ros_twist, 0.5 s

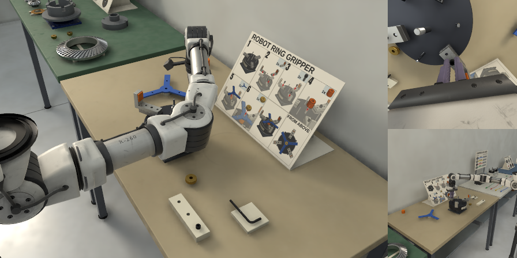R 797 310 129, 0 0 -100, 41 91 0, 12. Base. Camera 276 -557 796, 41 68 -61, 86 -51 1

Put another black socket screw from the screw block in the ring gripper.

twist: {linear: {x: -0.001, y: 0.000, z: 0.000}, angular: {x: 0.02, y: 0.01, z: -2.21}}
gripper: {position: 0.000}
cmd_vel: {linear: {x: 0.000, y: 0.000}, angular: {z: 0.000}}
